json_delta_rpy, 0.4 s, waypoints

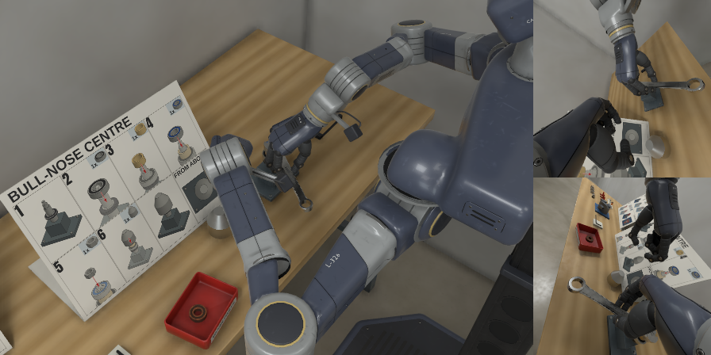R 396 98 125, 4 1 -100, 54 84 3, 12, tips 14 32 124, 21 58 125, 4 59 126, -10 43 56, -22 42 51. L 444 224 182, 28 1 -96, -40 91 -11, 18, tips 17 -24 106, 17 -70 108, 6 -44 75, -10 -40 66, -21 -39 59. Base. Camera -100 815 1077, 41 -53 -75, -79 -61 0

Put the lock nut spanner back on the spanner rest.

{"right": {"position": {"x": -8.9, "y": 2.0, "z": -0.1}, "rotation": {"roll": -0.1, "pitch": 0.1, "yaw": -0.2}, "grip": 0.00, "thumb": {"thumb_x": 3.6, "thumb_y": 27.0, "thumb_z": -10.0}, "index": {"index_x": 0.0, "index_y": -12.1, "index_z": -4.0}, "middle": {"middle_x": 2.0, "middle_y": -14.0, "middle_z": -7.0}, "ring": {"ring_x": -0.4, "ring_y": -0.4, "ring_z": -0.4}, "little": {"little_x": 0.6, "little_y": -0.4, "little_z": 0.3}}, "left": {"position": {"x": 0.0, "y": -0.1, "z": 0.0}, "thumb": {"thumb_x": -0.1, "thumb_y": -0.1, "thumb_z": 0.3}, "index": {"index_x": -0.2, "index_y": -0.7, "index_z": 0.8}, "middle": {"middle_x": 0.0, "middle_y": 0.0, "middle_z": 0.1}, "ring": {"ring_x": 0.0, "ring_y": -0.3, "ring_z": -0.3}, "little": {"little_x": 0.3, "little_y": 0.0, "little_z": 0.2}}, "base": {"forward": 0.0, "left": 0.1, "turn_left": 0.0}}
